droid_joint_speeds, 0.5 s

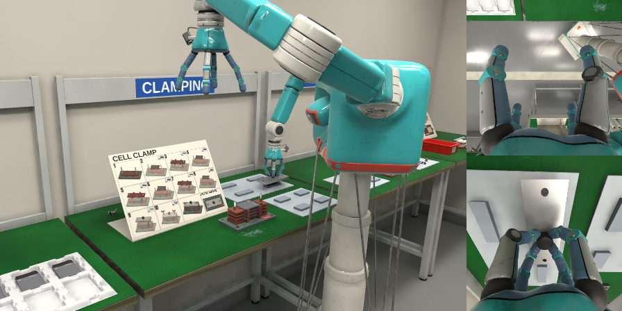R joints 57 90 -119 105 77 -26 -59, 242 -541 65, 0 0 -100, -2 100 0, 20, tips 0 -17 123, 18 0 123, 0 16 123, -15 0 123. L joints 88 73 -51 96 -72 115 -42, 427 335 537, 0 0 -100, 0 -100 0, 126, tips 0 73 123, 73 0 123, 0 -73 123, -73 0 123. Torso joints 600. Base. Camera 313 1237 614, 6 -97 -25, -100 -7 2

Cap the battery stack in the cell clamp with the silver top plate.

[0.05, 0.05, 0.02, 0.10, -0.05, -0.08, 0.06, 0.96, 0.000, 0.000, 0.000, -0.002, 0.000, 0.000, 0.000, -0.002, -0.002, 0.002, 0.000, -0.002, 0.00, 0.00, 0.00, 0.00, 0.00, 0.00, 0.00, 0.00, 0.000, 0.000, 0.000, 0.000, 0.000, 0.000, 0.000, 0.000, 0.000, 0.000, 0.000, 0.000, 0.000, 0.000, 0.000, 0.000]
